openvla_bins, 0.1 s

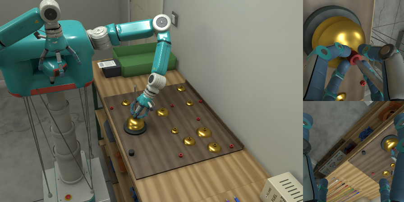R -360 -141 1082, -4 80 60, 94 -18 29, 126, tips 0 -73 123, 72 0 123, 0 72 123, -72 0 123. L -79 72 1414, -49 79 36, -31 23 -92, 20, tips 0 17 123, 14 0 122, 0 -16 122, -19 0 123. Base. Camera 998, 3 -80 -60

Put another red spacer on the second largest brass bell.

128 128 128 128 128 128 255 128 128 128 128 128 128 128 128 128 128 128 128 132 125 128 128 128 128 72 128 128 128 128 128 128 128 128 128 129 128 128 128 128 128
